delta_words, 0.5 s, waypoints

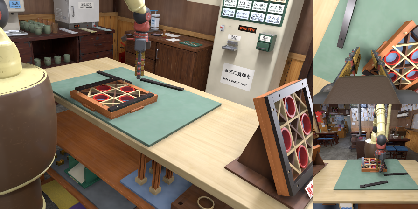R -54 419 1258, 0 100 0, 0 0 -100, 38. Base. Camera 507, 4 42 91, 100 -8 0

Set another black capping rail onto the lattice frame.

R right 100 down 10 away 54 cw 23 tipright 1
